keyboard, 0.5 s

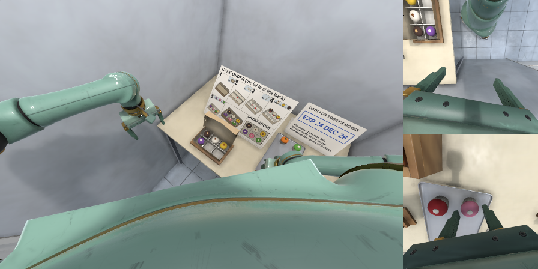R 341 678 178, 5 98 17, -97 0 26, 52. L -216 474 289, 3 100 -4, -80 0 -60, 110. Base. Camera 719, 0 87 48, 100 0 0

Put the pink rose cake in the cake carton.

R> f1 x15
